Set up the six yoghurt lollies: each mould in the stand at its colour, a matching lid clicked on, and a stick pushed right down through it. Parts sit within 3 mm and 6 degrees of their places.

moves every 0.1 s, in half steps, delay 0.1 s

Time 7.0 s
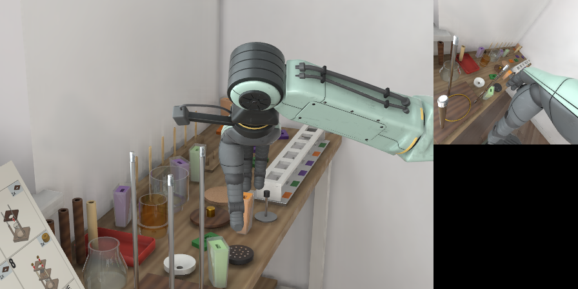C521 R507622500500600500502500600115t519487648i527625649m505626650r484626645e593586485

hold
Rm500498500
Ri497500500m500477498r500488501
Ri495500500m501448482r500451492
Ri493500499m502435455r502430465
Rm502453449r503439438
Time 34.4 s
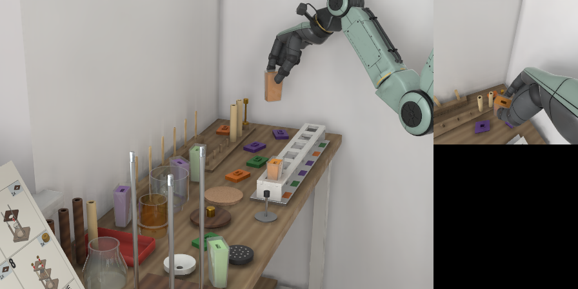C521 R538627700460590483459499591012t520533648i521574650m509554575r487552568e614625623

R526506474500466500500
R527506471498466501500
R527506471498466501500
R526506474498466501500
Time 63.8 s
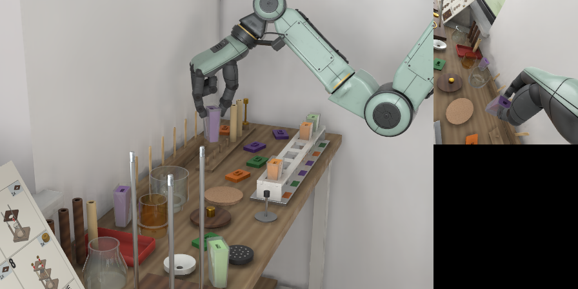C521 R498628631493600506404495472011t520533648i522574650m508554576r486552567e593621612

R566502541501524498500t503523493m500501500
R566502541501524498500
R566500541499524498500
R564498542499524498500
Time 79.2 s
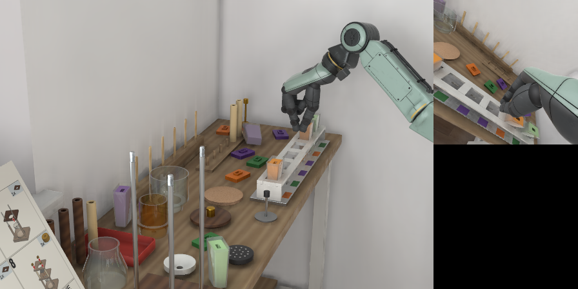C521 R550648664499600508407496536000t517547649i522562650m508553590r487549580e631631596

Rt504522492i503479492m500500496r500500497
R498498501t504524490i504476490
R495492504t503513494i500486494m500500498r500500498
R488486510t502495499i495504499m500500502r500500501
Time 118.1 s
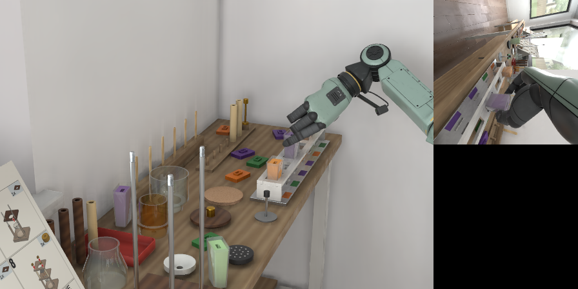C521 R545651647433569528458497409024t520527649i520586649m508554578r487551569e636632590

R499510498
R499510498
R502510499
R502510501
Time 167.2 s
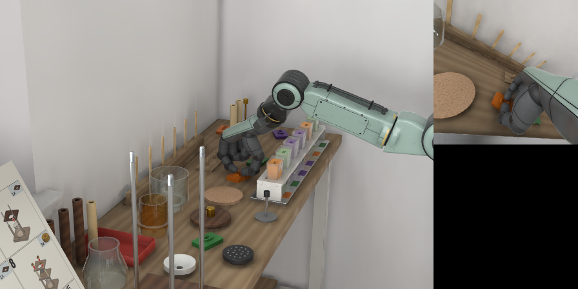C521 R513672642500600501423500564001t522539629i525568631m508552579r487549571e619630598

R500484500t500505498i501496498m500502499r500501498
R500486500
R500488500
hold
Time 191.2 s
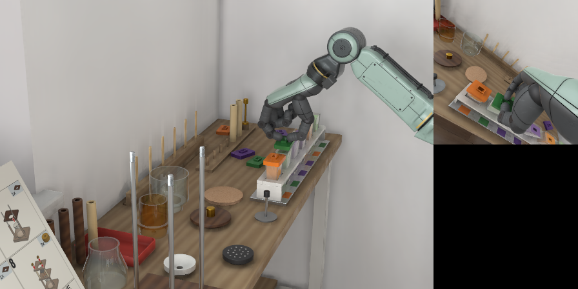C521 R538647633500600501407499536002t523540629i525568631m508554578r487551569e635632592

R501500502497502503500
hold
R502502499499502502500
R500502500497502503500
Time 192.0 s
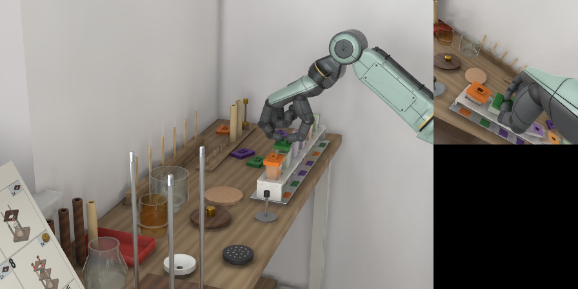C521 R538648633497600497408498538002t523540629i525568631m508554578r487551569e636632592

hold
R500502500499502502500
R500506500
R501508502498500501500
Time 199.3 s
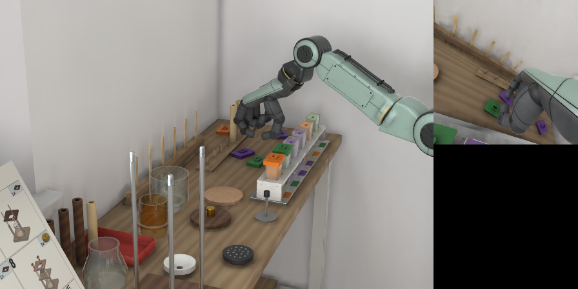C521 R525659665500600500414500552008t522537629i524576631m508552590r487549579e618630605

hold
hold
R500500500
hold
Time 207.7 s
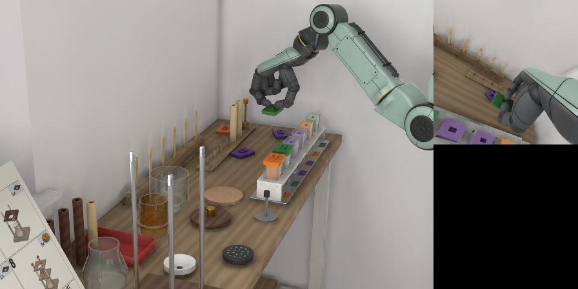C521 R535640673499600500412499548002t523540629i525568630m508553578r486551570e615628611

R549498540498494499500
R549500540499494498500
R550500542500494500500
R549498540498496501500
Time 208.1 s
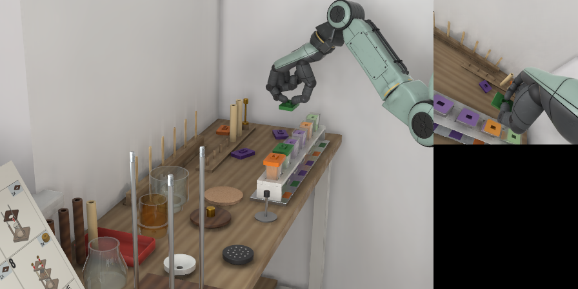C521 R548640684499600499410499543002t523540629i525568630m508553578r486551570e619628616

R549498540498496499500
R545502539499494498500
R541506534500494500500
R533510528500496500500
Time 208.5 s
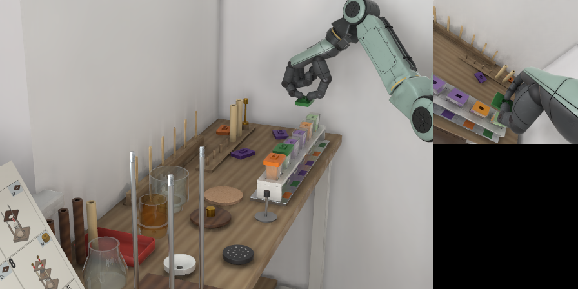C521 R557641691499600498408500540002t523540629i525568630m508553578r486551570e620627619

R525514520
R517520514
R511524509
R506522505
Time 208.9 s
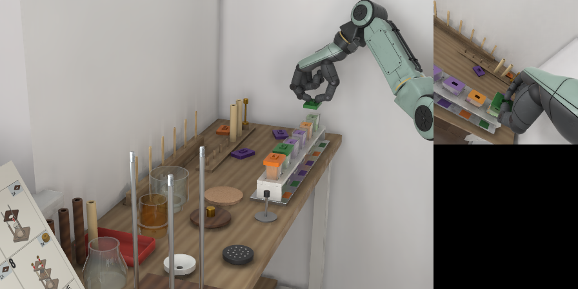C521 R562645696499600498408500539002t523540629i525568630m508553578r486551570e622627620

R502516501
hold
R500502500
hold
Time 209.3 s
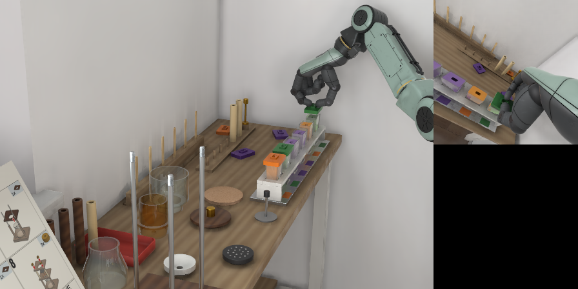C521 R562647696499600498408500539002t523540629i525568630m508553578r486551570e623627620

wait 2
R500500500498500501500
R500502500496498501500
hold
R500502500498498499500
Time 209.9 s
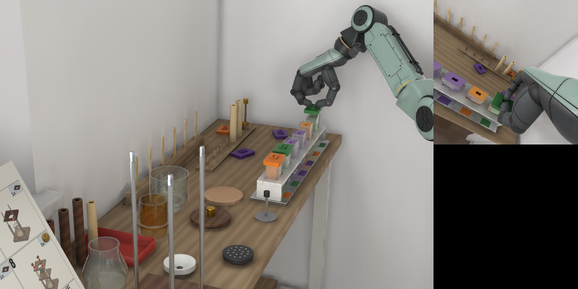C521 R562647696499600496407500538002t523540629i525568630m508553578r486551570e622627620

R500502500496498499500
R500502500496500501500
R502502499496500501500
R502502499
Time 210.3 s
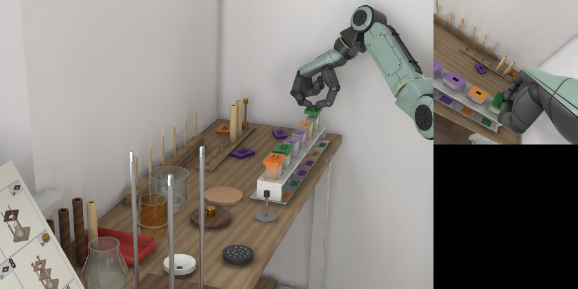C521 R562648696499600493407501537002t523540629i525568630m508553578r486551570e622627621

R501504502498498501500
R500504500496498499500
R500504500
R500506500
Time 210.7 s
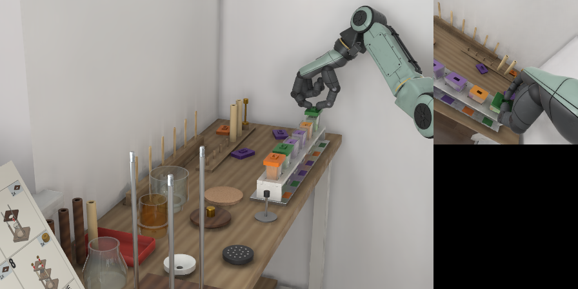C521 R562649696499600491407502536002t523540629i525568630m508553578r486551570e622627622

R502508499
R502508499t499503498i501496498
R500508500
R500510500
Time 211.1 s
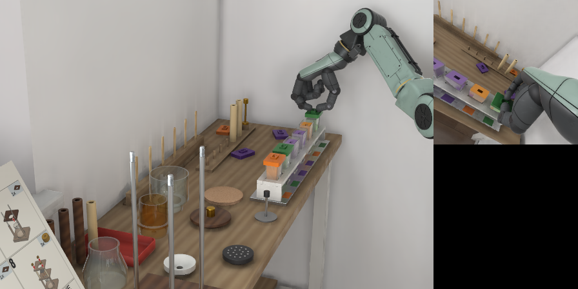C521 R562651696499600491407502536002t522540629i525567630m508553578r486551570e622627622

R500510500
R500498500
hold
hold
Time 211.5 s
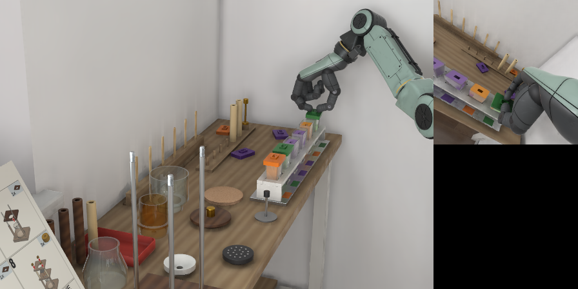C521 R562650696499600491407502536002t522539628i525567630m508553578r486551570e622627622

hold
hold
hold
hold
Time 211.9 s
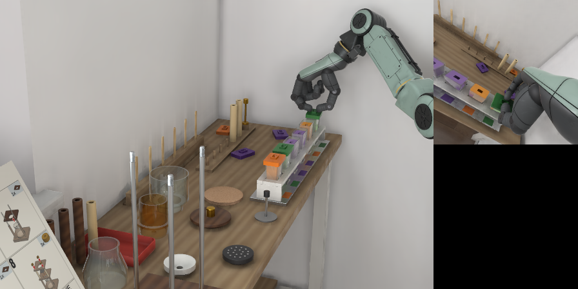C521 R562650696499600491407502536002t522539628i525567630m508553578r486551570e622627622

R500498500
hold
R498498501500502500500
hold
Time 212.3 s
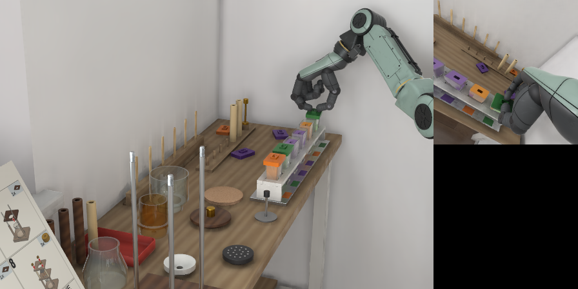C521 R562650696499600491407502537002t521539628i525567630m508553578r486551570e622627622

R499500498500502500500
R499500498500504500500t501504499i500497499
hold
R500498500500502500500
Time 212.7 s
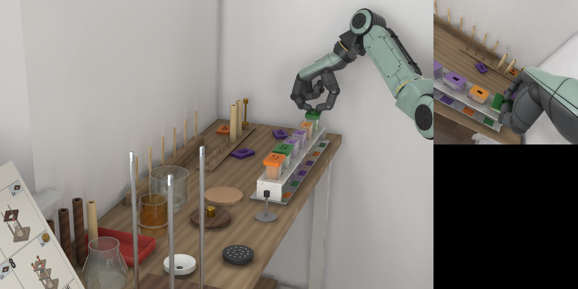C521 R562650696499600491408503539002t522539629i525567630m508553578r486551570e622627622

hold
R500500500500502500500
hold
R500500500500502500500
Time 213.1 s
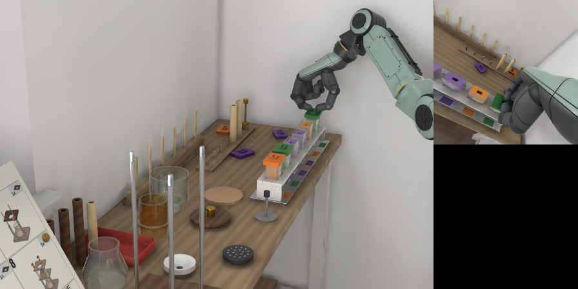C521 R562650696499600491408503540002t522539629i525567631m508553578r486551570e622627621

R498500501500504500500
hold
R500500500500502500500
hold
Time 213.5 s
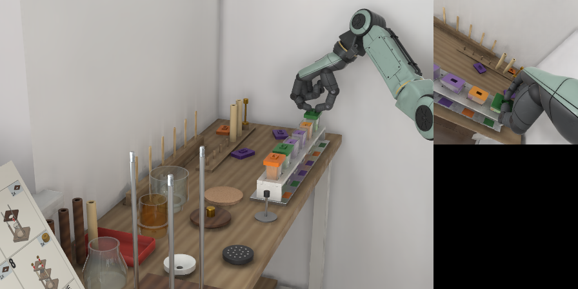C521 R562650696499600491409503542002t522539629i525567631m508553578r486551570e622627621

R500500500500502500500
R500502500
R500506500
R500506500
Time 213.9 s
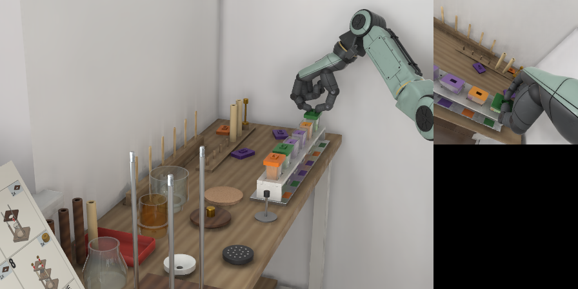C521 R562651696498600491410503543002t522539629i525567631m508553578r486551570e622627620

R500504500
R500506500
R500500500
hold
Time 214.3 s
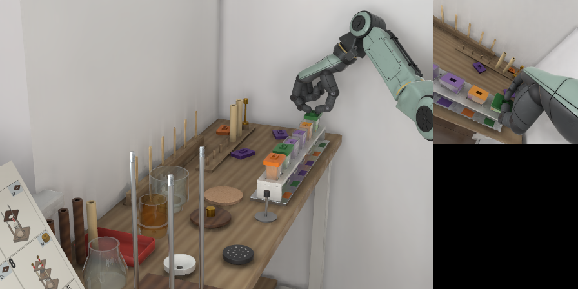C521 R562651696498600491410503543002t522540629i525567631m508553578r486551570e622627620

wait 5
R500502500
R500504500
R500506500
hold
R499506498
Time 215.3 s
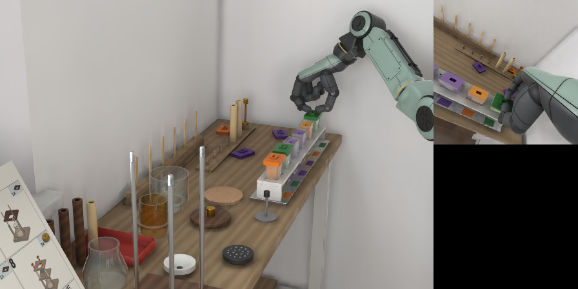C521 R562651696498600491410502543002t522540629i525567631m508553578r486551570e622627620

Rt502504499
R499508498
hold
R501506498
hold
R499506498
hold
R500500500
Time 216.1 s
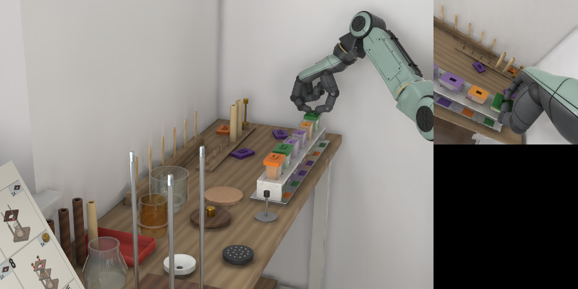C521 R562652696498600491410502543002t522540628i525567630m508553578r486551570e622627620

hold
hold
R499500498
R499496498
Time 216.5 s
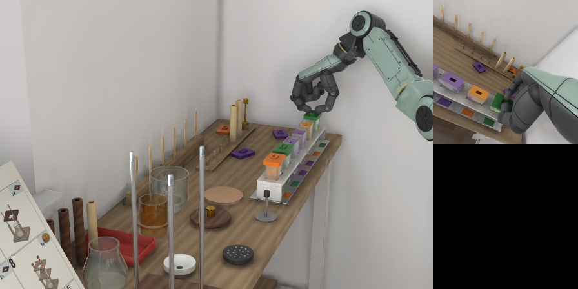C521 R562651696498600491410503543002t522540629i524568631m508553578r486551570e622627620

hold
hold
hold
hold
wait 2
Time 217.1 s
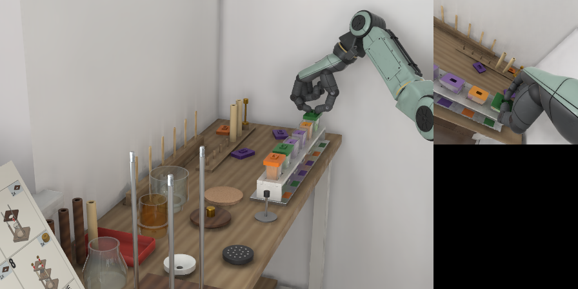C521 R562651696498600491410503543001t523540629i524567631m508553578r486551570e622627620

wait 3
Rt500502499i500497498
R500500500t500501500i500499500
Rt500499500i500501500
hold
Rt500498500i500502500
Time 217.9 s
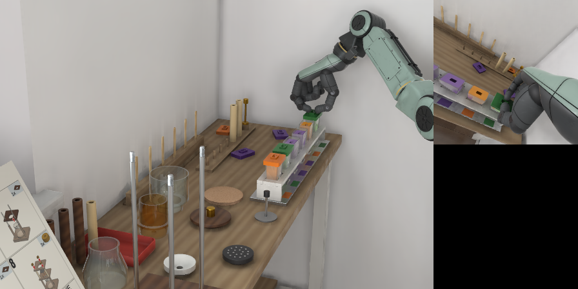C521 R562651696498600491410503543002t523540629i524568631m508553578r486551570e622627620

Rt500498500i500503500m500500501r500500501
Rt500496500i499507500m500499505r500499504
Rt500498500m500499507r500499506
Rm500500507r501499506
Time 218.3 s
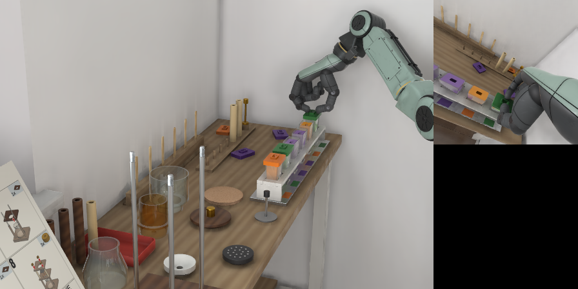C521 R562651696498600491410503543008t523536629i524574631m508552582r486550573e622627620

R500498500t500502500i500501500m500500506r501499505
R500490500i500499500r500499504
R500480500m500500503
R494470502
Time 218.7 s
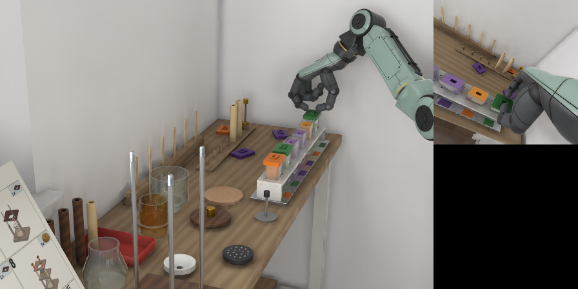C521 R562649696498600491410503543007t523538629i524575631m508552588r486548579e622627621

R489466505r500500501
R484470509
R477476513
R467482516502500501500
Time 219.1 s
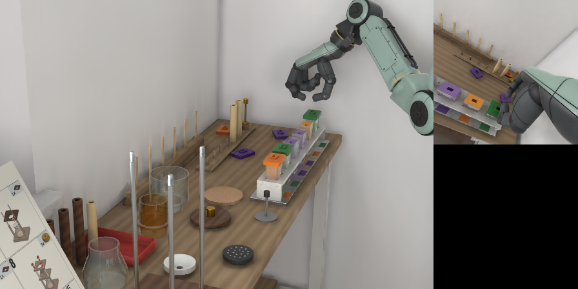C521 R559643698498600491410503543006t523538629i524574631m508552589r486548580e620626624

R459488518504502501500
R449494525504502501500
R438498530505502503500
R430498533505502503500
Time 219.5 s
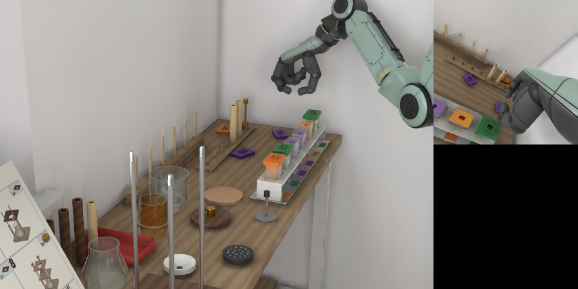C521 R549640702498600493410501544006t523538629i524574631m508552589r486548580e615623630

R428496533506502500500
R430496533506502500500
R430498533507502502500
R431498535
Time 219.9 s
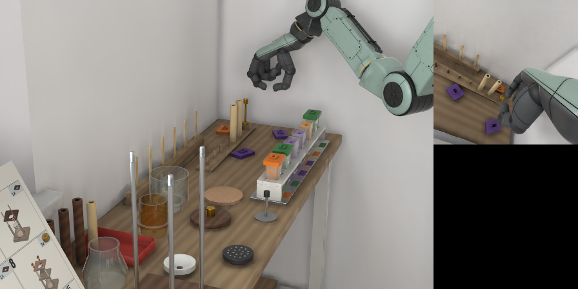C521 R531640711498600497411499545006t523538629i524574631m508552589r486548580e605617638

R431498535507502502500
R434500531507502502500
R437506528507502502500
R447512526
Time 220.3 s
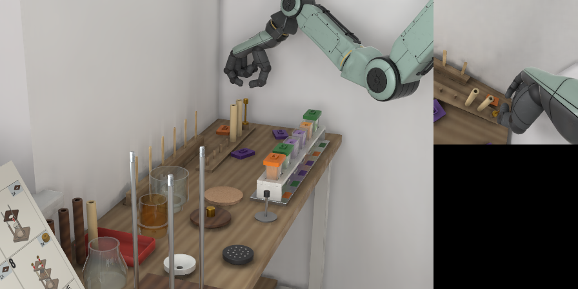C521 R517640717497600500411498546006t523538629i524574631m508552589r486548580e598611642

R457516519
R471516515
R484516509
R492508502
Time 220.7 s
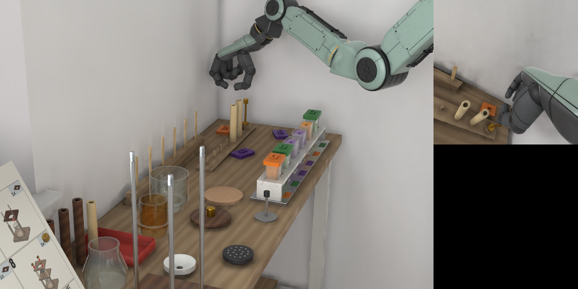C521 R509644721497600501411497546006t523538629i524574631m508552589r486548580e592606646

hold
hold
R502502499
hold
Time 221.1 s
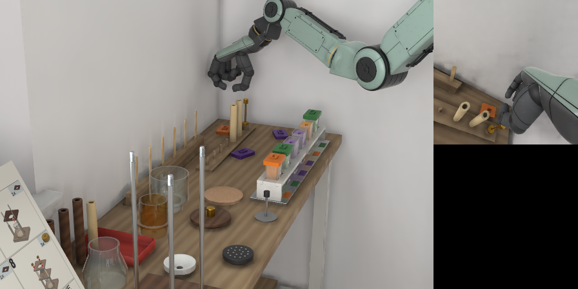C521 R508644721497600502411496546006t523538629i524574631m508552589r486548580e592606646

hold
hold
R499504502
R499510502
R499510502
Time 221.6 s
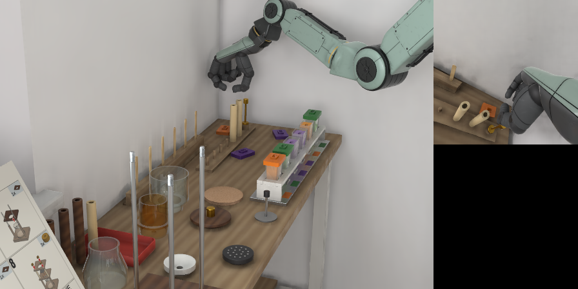C521 R508645722497600502411496546006t523538629i524574631m508552589r486548580e592606646

R498510501
R498508501
R498510501
R497510503
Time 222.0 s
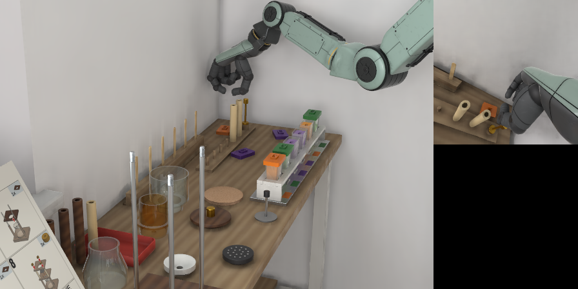C521 R508647722497600502411496546006t523538629i524574631m508552589r486548580e592606646

R497510503
R498510501
R498510501500498500500
R498510501
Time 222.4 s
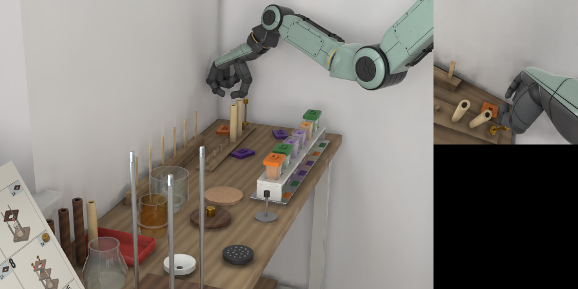C521 R507650722497600502411496546006t523538629i524574631m508552589r486548580e591606646

R498510501
R498510501
R498510501
R500510500
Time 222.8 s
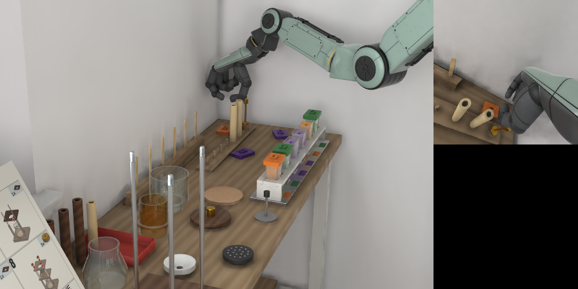C521 R507652722497600502411496545006t523538629i524574631m508552589r486548580e591606646

R500510500
R500510500
R500510500
R500512500
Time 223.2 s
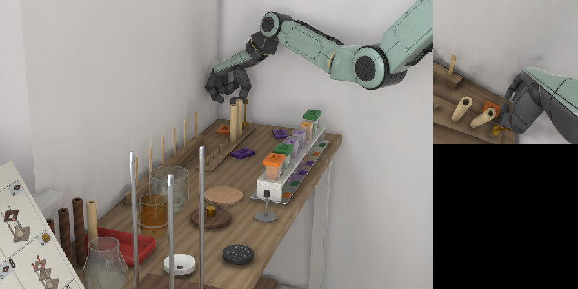C521 R507654722497600502411496545006t523538629i524574631m508552589r486548580e591606646

R498512501
R498510501
R500510500
R500510500
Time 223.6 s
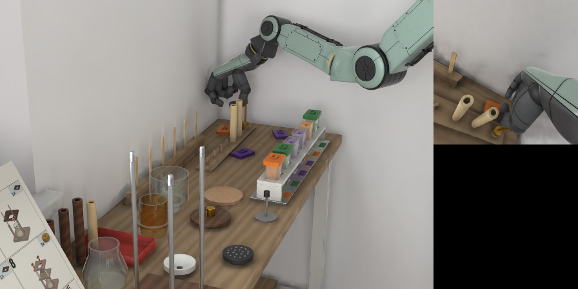C521 R506657723497600502411496545006t523538629i524574631m508552589r486548580e591606646

R500510500
R500510500
R500510500
R500510500
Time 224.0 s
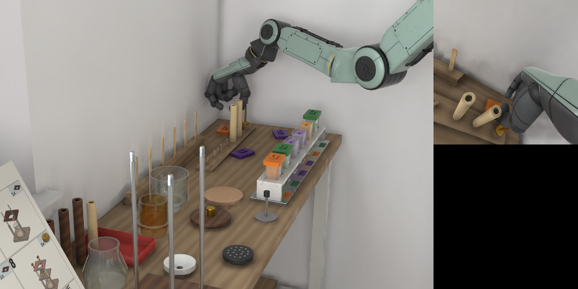C521 R506659723497600502411496545006t523538629i524574631m508552589r486548580e591606646

R500510500
R500510500
R498510501
R498512501
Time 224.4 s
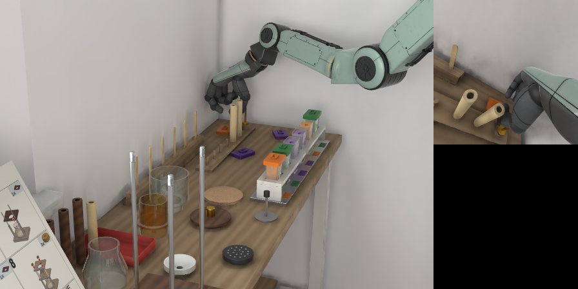C521 R506662723497600502411496545006t523538629i524574631m508552589r486548580e591606646

R500512500
R500510500
R500510500
hold
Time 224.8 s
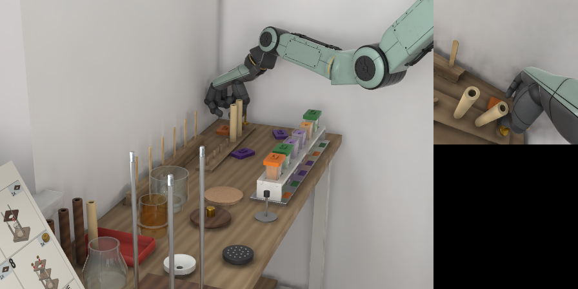C521 R506664723497600502411496545006t523538629i524574631m508552589r486548580e591606646

hold
hold
hold
R500502500
R500506500
